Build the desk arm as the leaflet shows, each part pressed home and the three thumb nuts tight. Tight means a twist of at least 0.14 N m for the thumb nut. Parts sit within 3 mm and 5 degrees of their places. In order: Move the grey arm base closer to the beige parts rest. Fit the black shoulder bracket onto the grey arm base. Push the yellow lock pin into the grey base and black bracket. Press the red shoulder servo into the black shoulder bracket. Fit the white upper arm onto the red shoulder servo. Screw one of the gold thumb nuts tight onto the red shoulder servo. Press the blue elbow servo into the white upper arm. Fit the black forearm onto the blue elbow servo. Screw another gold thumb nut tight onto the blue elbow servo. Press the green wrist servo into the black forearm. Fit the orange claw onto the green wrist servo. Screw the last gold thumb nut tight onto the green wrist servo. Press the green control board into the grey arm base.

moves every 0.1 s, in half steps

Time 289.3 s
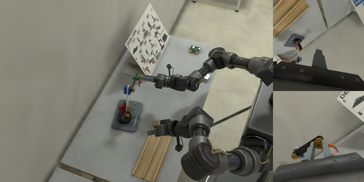C551 R495859566403497522517556581024e607858597 L503827454428564526432441457000e545756383

R498500499406496520500
R500500500397496522500
R501500498396498523500e515546476
R500500500396498523500
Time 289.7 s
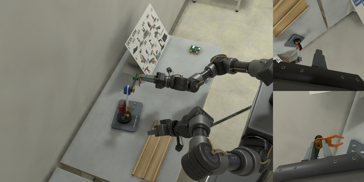C551 R494859565403497522501599517024e611869593 L503827454428564526432441457000e545756383

R500500500396496523500
R500500500397498522500
R500498500395498522500
R502498501396498523500e512540464
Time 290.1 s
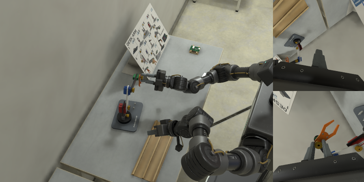C551 R494859565403497522486586451024e614879585 L503827454428564526432441457000e545756383

R502500501396498523500
R500498503396498523500
R500498503396498523500
R502498501399498523500e508534449
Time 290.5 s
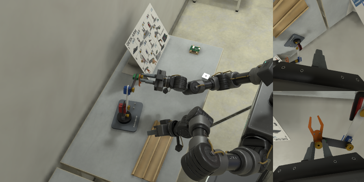C551 R494860565402498522478512403024e616888575 L503827454428564526432441457000e545756383

R502498501396498523500
R503496502396498523500
R503498502396498523500e502528440
R502496504396500523500
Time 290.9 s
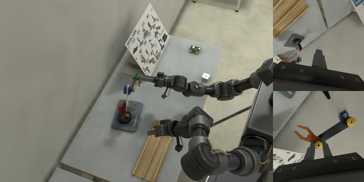C551 R494860565402498522485436425024e617895563 L503827454428564526432441457000e545756383

R503496502397500522500
R503496502396498523500e496516435
R502496504396498523500
R503498502397498522500
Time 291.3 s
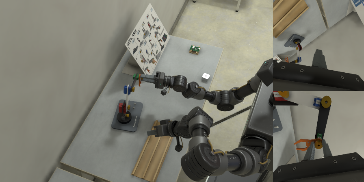C551 R494860565402498521501400492024e616898548 L503827454428564526432441457000e545756383

R503498502396500523500
R502498501397500522500e491498444
R502498501396498523500e495498476
R500498503396498523500e499500494
